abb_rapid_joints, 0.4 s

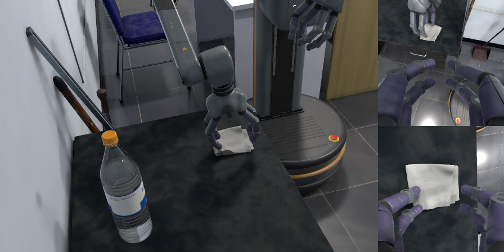R joints -39 117 18 85 -57 71 99, 593 -439 43, -2 15 -99, 15 98 15, 81, tips 22 -50 176, 22 50 176, -22 51 176, -22 -51 176. L joints 98 32 -79 110 -80 66 -88, 446 -173 240, 12 -57 -81, -98 -20 0, 23, tips 22 21 176, 22 -21 176, -22 -21 176, -22 21 176. Torso joints 428. Camera 1479 -692 817, -78 11 -62, 21 97 -10
T_ROB_R: MoveAbsJ [-38.7,116.6,18.2,85.1,-56.8,70.9,99.3], vmax, fine, tool0;
T_ROB_R: g_MoveTo 80.6;
T_ROB_R: Set_thumb [22.0,-50.0,175.8];
T_ROB_R: Set_index [22.1,49.8,175.6];
T_ROB_R: Set_middle [-22.1,50.6,176.0];
T_ROB_R: Set_ring [-22.1,-50.5,175.9];
T_ROB_L: MoveAbsJ [98.0,31.7,-79.5,110.4,-79.6,65.9,-88.0], vmax, fine, tool0;
T_ROB_L: g_MoveTo 22.6;
T_ROB_L: Set_thumb [22.1,21.0,175.6];
T_ROB_L: Set_index [22.1,-20.8,175.6];
T_ROB_L: Set_middle [-22.1,-20.9,175.9];
T_ROB_L: Set_ring [-22.1,20.6,176.1];
Set_torso [427.9];

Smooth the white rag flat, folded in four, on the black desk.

T_ROB_R: MoveAbsJ [-36.6,117.5,17.8,86.2,-61.3,73.2,93.2], vmax, fine, tool0;
T_ROB_R: g_MoveTo 50.3;
T_ROB_R: Set_thumb [22.0,-33.1,175.9];
T_ROB_R: Set_index [22.1,33.7,175.7];
T_ROB_R: Set_middle [-22.1,34.4,176.1];
T_ROB_R: Set_ring [-22.1,-34.3,175.9];
T_ROB_L: MoveAbsJ [98.0,31.7,-79.5,110.4,-79.7,65.8,-88.0], vmax, fine, tool0;
T_ROB_L: g_MoveTo 22.5;
T_ROB_L: Set_index [22.1,-20.9,175.5];
T_ROB_L: Set_middle [-22.1,-20.9,176.0];
T_ROB_L: Set_ring [-22.1,20.5,176.2];
